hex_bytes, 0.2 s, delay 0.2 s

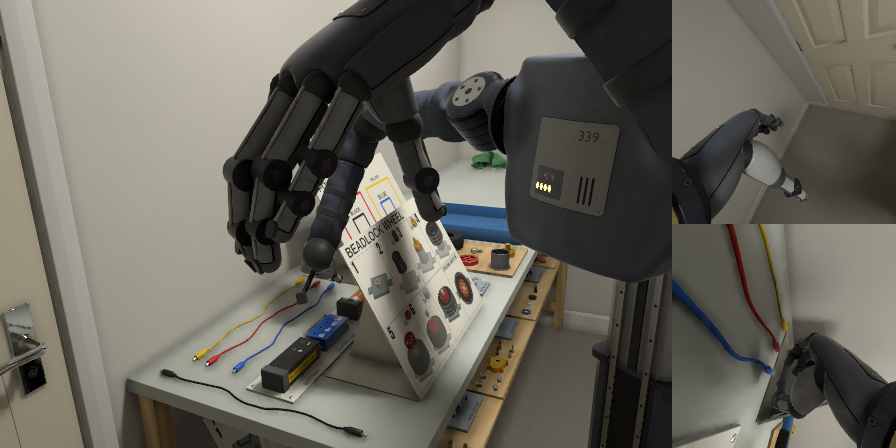R -38 570 1325, 53 62 58, -74 0 67, 12, tips 17 28 106, 18 66 108, 6 43 74, -10 41 66, -22 39 60. L 3 98 311, 0 100 0, 89 0 45, 96, tips 15 12 123, 21 -106 124, 4 -106 125, -13 -107 122, -28 -104 102. Camera 600, -1 31 95, 100 4 0

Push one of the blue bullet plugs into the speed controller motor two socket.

84F8008567EE7F481DF348008088008027EA8018007F480480080A8077FF8007F1800800800800800800000800800800800800800800800800800800800800800800
